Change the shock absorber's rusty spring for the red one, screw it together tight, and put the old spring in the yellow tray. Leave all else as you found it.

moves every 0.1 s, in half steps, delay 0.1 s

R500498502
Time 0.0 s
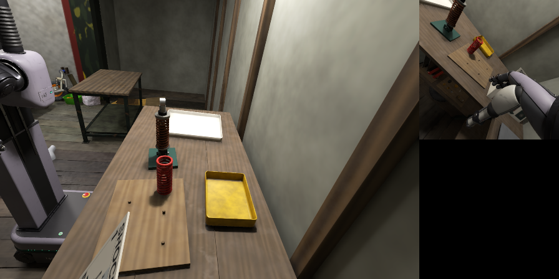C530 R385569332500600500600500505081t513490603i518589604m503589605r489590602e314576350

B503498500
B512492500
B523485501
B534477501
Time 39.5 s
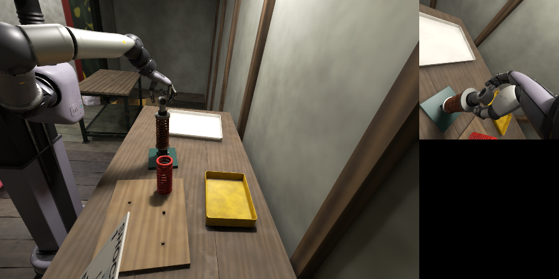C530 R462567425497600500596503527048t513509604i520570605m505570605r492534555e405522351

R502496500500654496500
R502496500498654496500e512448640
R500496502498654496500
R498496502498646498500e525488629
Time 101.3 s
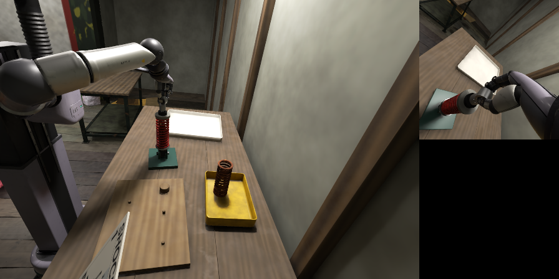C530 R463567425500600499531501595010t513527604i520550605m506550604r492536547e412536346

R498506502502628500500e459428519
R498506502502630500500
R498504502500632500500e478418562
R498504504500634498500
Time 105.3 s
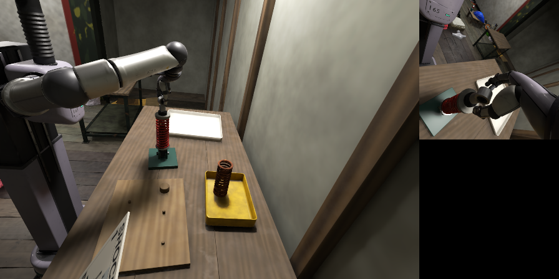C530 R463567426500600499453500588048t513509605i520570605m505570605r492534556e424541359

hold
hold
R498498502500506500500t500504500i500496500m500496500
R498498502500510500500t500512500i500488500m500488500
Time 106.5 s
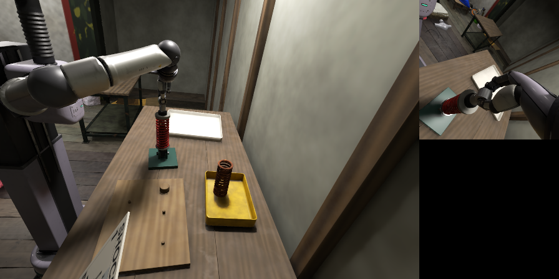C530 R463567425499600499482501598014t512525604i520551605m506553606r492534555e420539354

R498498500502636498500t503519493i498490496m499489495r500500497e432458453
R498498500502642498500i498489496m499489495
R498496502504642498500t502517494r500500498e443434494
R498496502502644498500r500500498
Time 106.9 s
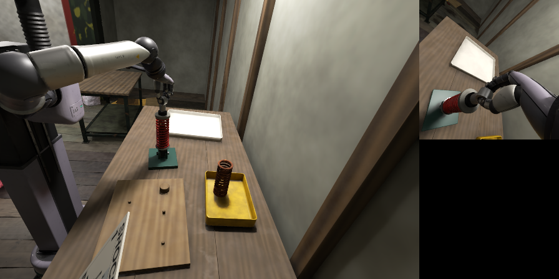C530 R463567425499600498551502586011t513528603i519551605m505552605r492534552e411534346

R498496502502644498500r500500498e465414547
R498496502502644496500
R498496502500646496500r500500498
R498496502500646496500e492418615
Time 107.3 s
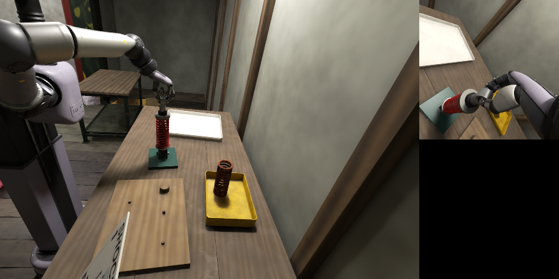C530 R462567425498600500596502526010t512528604i519551605m505552605r492534550e404521351

R498496502498646496500
R498496502498646496500r500501498e510450634
R498496502498646498500
R496496502498638498500
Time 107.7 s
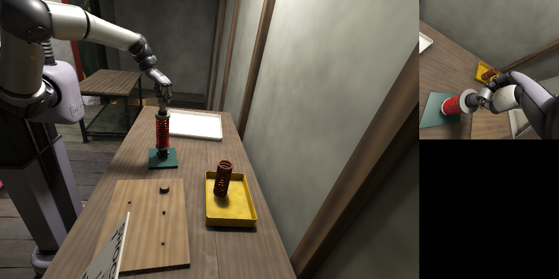C530 R462567425499600502587502451010t511528604i519550605m505552605r492534548e404509369

R496496504496602498500
Rt504518493r500501499
R496496504498526500500
hold
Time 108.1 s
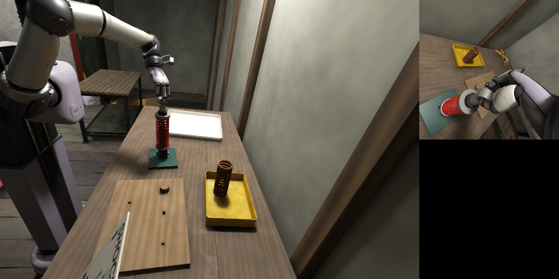C530 R462567425500600501551500414010t511528604i519550605m505551605r492535547e406507385

hold
hold
R498498504500496500500t503513496i499492498m500492497r500501500e506502494
R498498506500490500500t501505499i500497499m500497499r500501500
R498498506500486500500t500499500i500501500m500501500r500499500
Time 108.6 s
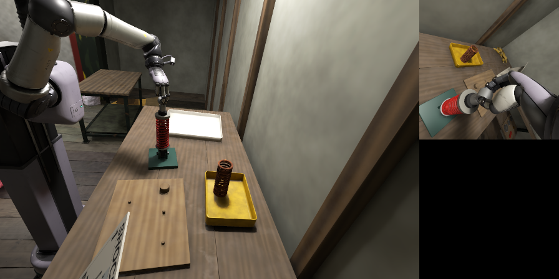C530 R462567425500600500549500413011t512528604i519551605m505552605r492536547e406507386

R498498506500480500500t500498500i500502500m500502500r500499500
R498498504500460500500t500497500i500503500m500503500
R498500504500434500500t500496500i500503500m500504500e488504441
R498500502500402500500t500488500i500512499m500512499r500499504
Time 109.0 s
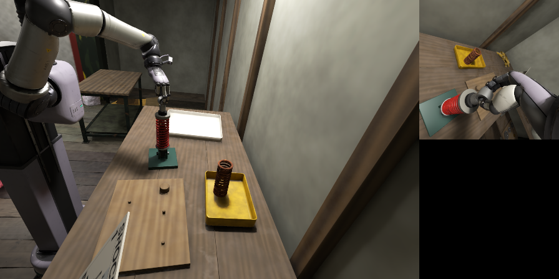C530 R462567426500600500558500419016t512526604i520554606m505554606r492535547e406507384

R498500502500376500500t501485501i500517499m500514500e487528381
R498498500500360500500i500516499r500499505
R498498500500352500500i500506500r500499505
R498498500500350500500t500497500i500499500r500500504e501580370
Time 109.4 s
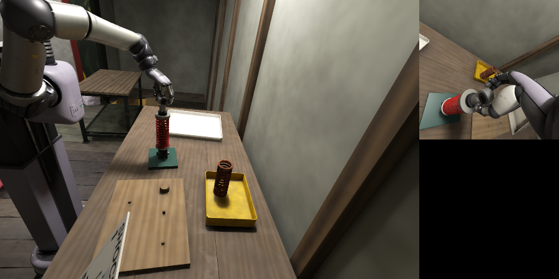C530 R462567426499600501594501465044t512512605i520570605m505568605r492534551e404510368

R498498500500348498500r500500503
R500498500502348498500
R502498500502350498500e531598436
R502498500504350498500
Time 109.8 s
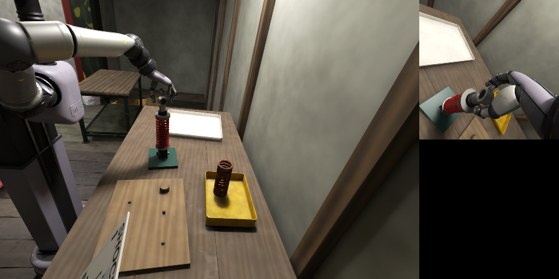C530 R462567425498600499590502544047t512510605i520570605m505569605r492534555e405522350

R502498500504350498500
R502498502504348500500
R500498502504346500500e574554549
R500498504504346500500
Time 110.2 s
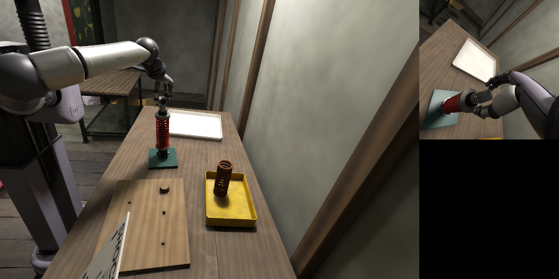C530 R463567425499600498531502595047t512509605i520570605m505569605r492534555e412535347

R498498504504352500500
R498498504504392500500
R496498502502436500500
hold
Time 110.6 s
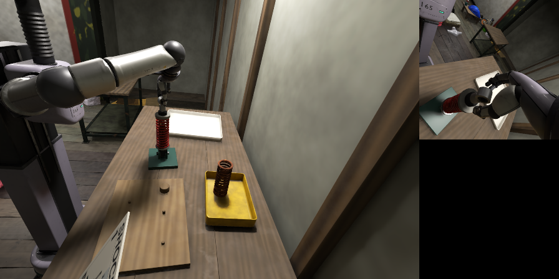C530 R463567425500600499456501590047t512509605i520570605m505569605r492534555e423540358

R496498500500490500500
hold
hold
hold
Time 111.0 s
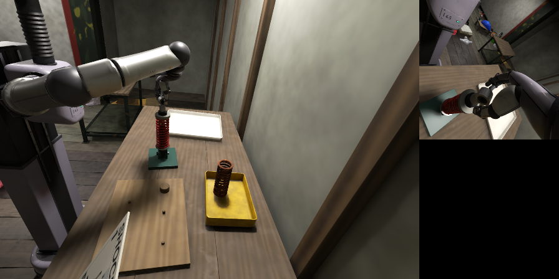C530 R463567425500600500445500584047t512509605i520570605m505569605r492534555e425541360

R498500502500506500500t500504500i500496501m500496500
R498498502500510500500t500512500i500488501m500488500
R498498502500514498500i500488500m500488500
R498498502500516498500t500511500i500487500m500487500
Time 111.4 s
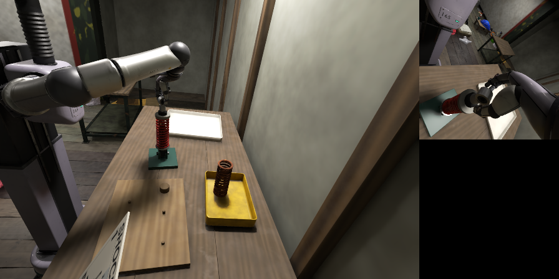C530 R463567425499600500447500585039t512513605i520565606m505565606r492534555e424541360

R498500502500518500500t500511500i500493500m500494500
R498500502500526500500t500504500i500494500m500494500
R498500502498550500500t500505499i500495499m500499499e477500466
R500498502498576500500t501504498m500496498
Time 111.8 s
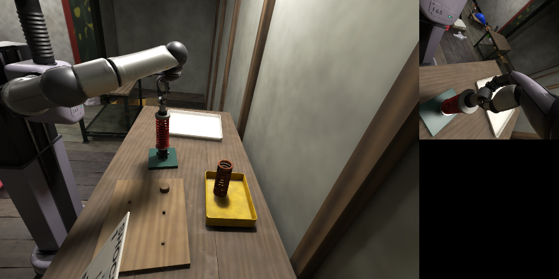C530 R463567425500600500455500589016t512526605i520553606m505555606r492534555e423540358

R500500502500606500500t502512496i499494498m500492497r500500498
R498498502500626500500t503519493i498491497m499488495
R498498500502638498500t502519493i498490496m499488495r500500497e430458447
R498498502502642498500i499489496
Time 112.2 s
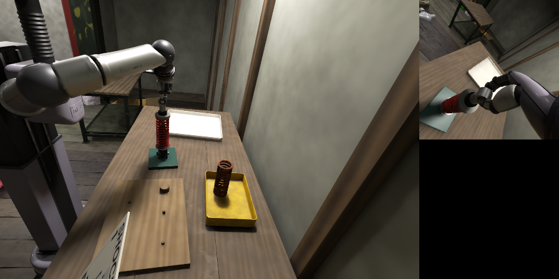C530 R463567425499600498502502600012t513528604i520551605m505553605r492534554e416538350

R498498502504644498500i499489496r500500498
R498498502504646498500r500500498e449420518
R498498502502646498500r500500498
R498496502502646498500e473408572
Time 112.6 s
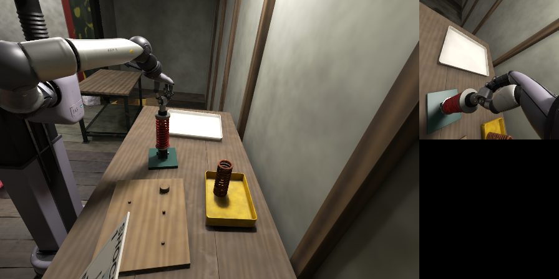C530 R463567425498600499571502570011t512528604i520551605m505552605r492534551e406528347

R498496502500648496500t504518493r500500498
R498496502500648496500e492416617
R498496502498648496500
R498496502498648496500r500501499
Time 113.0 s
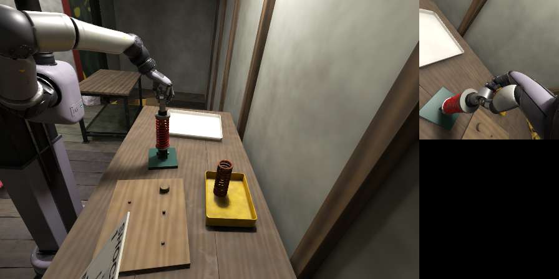C530 R462567425498600501600502500011t511529604i520551605m505552605r492534549e403514359

R498496502498648498500e514464641
R498496504498642498500
R498496504498604498500
R496496504496562498500m500491496r500501499
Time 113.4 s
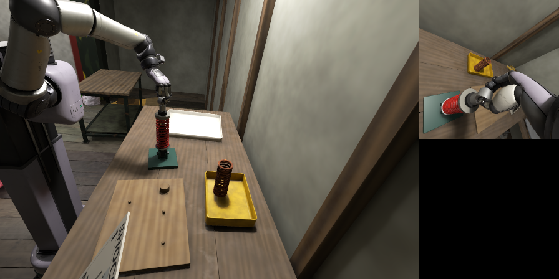C530 R462567425499600502570502429011t512528604i520551605m505552605r492535548e404507380

hold
R498496504
hold
hold
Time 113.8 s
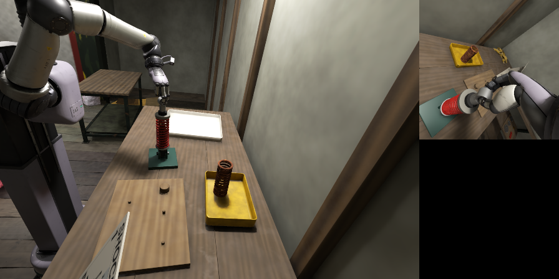C530 R462567425500600500549500413010t512528604i520551605m506552605r492536547e406506387

R498496504500494500500t503514495i499492497m499493497e503504492
R498496504500490500500t501505499i500497499m500497499
R498496504500486500500t500499500i500501500m500501500
R498496504502480502500t500498500i500502500m500502500
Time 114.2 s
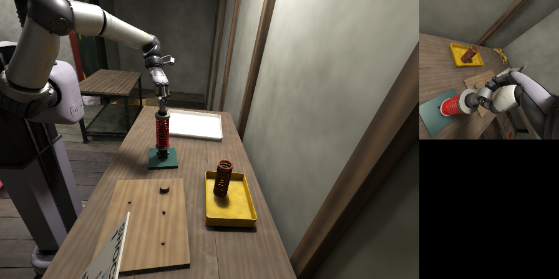C530 R462567425501600500551500414011t512528604i520551605m506553605r492536547e406507387

R498498504500460502500t500497500i500503500m500503500
R498498502500434500500t500496500i500504500m500504500
R498498502500400500500t501488500i500512500m500511500r500499504e485510407
R498498502500374500500t501485500i500518499m500514500r500498505
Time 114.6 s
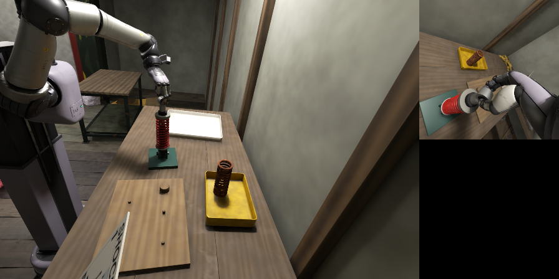C530 R462567426500600500565500424019t512525604i520556606m506556605r492536547e405507382

R498498500500358500500t501487500i499514499r500499506
R498500500500350500500i499505500m499505500r500499505e496566358
R498498500502348498500i500499500
R498498500502346498500
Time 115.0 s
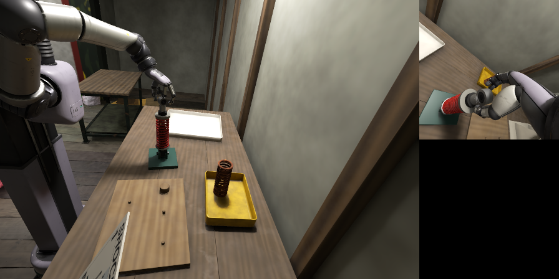C530 R462567425498600500599502485048t513510604i520572605m506569605r492534553e403511363

R500498500502348498500e524600408
R502498500502348498500
R502498500502348498500
R502498502502346498500
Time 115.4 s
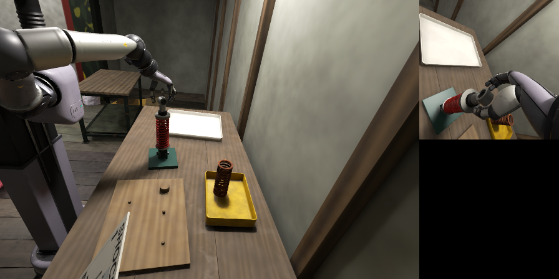C530 R462567425498600499578502563048t513509604i520570605m505569605r492533555e406526347

R502498502504344498500e570568525
R502498504504344500500
R500498504504344500500
R498498504504352500500e575532591
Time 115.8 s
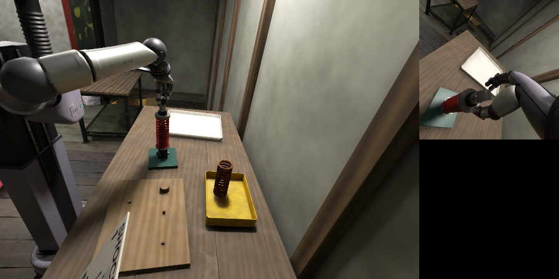C530 R463567425499600498507502600048t513509604i520570605m505569605r492533555e415537349

R496498504504390502500
hold
R498498502502472500500
R498498500500490500500
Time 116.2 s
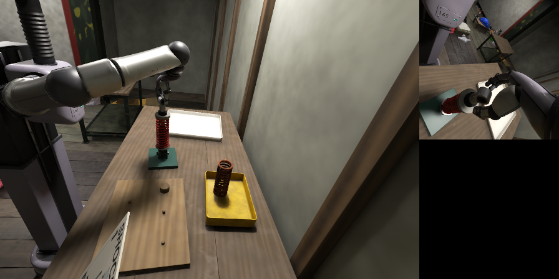C530 R463567426500600499445500584048t513509604i520570605m505569605r492533555e425541360

hold
R498500502
Rt500505500i500496500m500496500
R498500502500504498500t500513500i500488500m500488500
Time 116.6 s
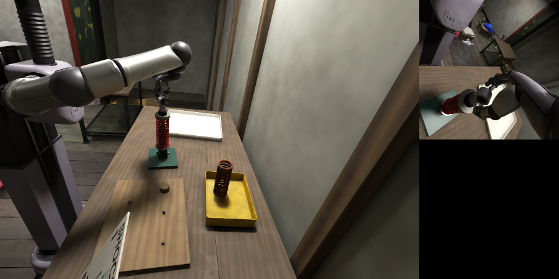C530 R463567425499600500442500581048t513509604i520570605m505569605r492533555e425541361

R498500502500510498500i500488500m500488500
R498498500500514500500t500511500i500488500m500488500
R498498500500516500500t500509500i500489500m500492500
R498498502500518500500t500508500i500495500
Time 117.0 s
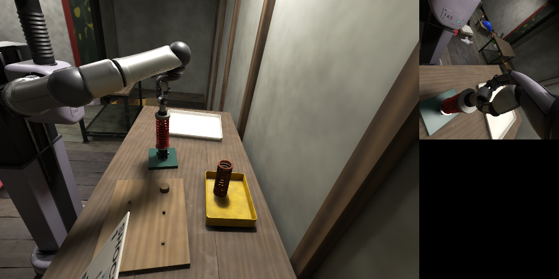C530 R463567425500600500445500583023t513521604i520557605m505557605r492533555e425541360

R498500502500526500500t500502500i500497500m500500499
R498500502500550500500t500499500m500498499
R498500502500578500500t501506498i499495499m500494498
R498500500498606500500t502514495i498492497m500489496r500500498e445482434
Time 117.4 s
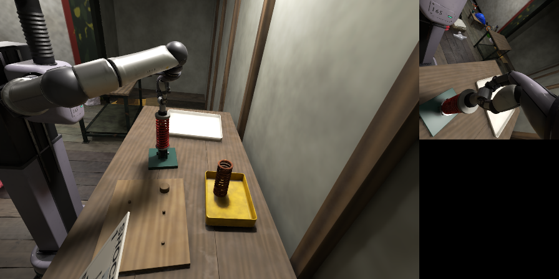C530 R463567425500600500457500590016t512525604i520552606m505555606r492533555e423540357

R498500500500628500500t503520492i498490496m499487495
R498498500500640500500t502519493r500500497
R498498500502646498500i499490497m499490496e429446463
R498496500502646498500r500500498
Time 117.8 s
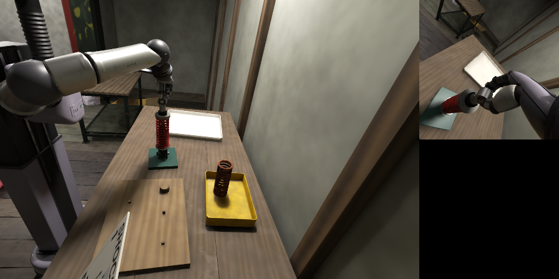C530 R463567425499600498518502598011t513528603i520551605m505552605r492534553e414536348

R498496502502648498500r500500498
R498496502502648498500r500500498e457408543
R498496502502650496500
R498496502500650496500i498490496r500500498
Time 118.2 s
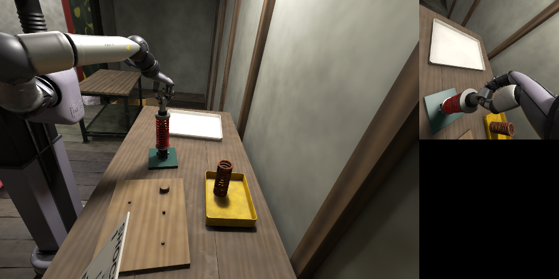C530 R462567425497600499582503557011t512528604i520551605m505552605r492534550e405524348

R498496500500650496500e488412617
R498496500498650496500
R496498500498650496500t505518493r500501499e508446640
R496498502498650496500
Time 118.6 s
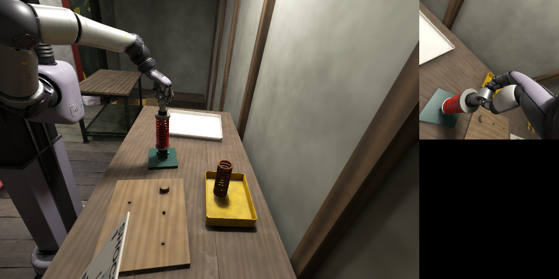C530 R462567425498600501598502481011t511528604i520550605m505552605r492534549e402510364

R496498502498644498500e522486633
R496496504498606498500
Rr500501499
R496496504498528500500
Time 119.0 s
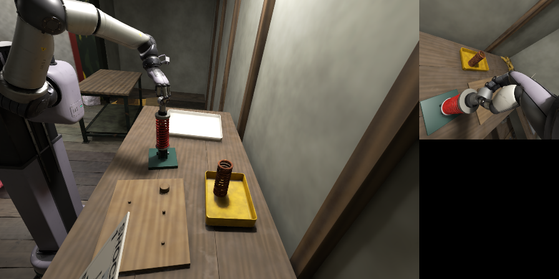C530 R462567425500600501559501419011t512528604i520550605m505552605r492535548e405506384

R496496504498510500500
Rt503515495i498491497m499493497r500501499
Rt503517494i498490497m499492497
Rt502514495i499492497m500493497
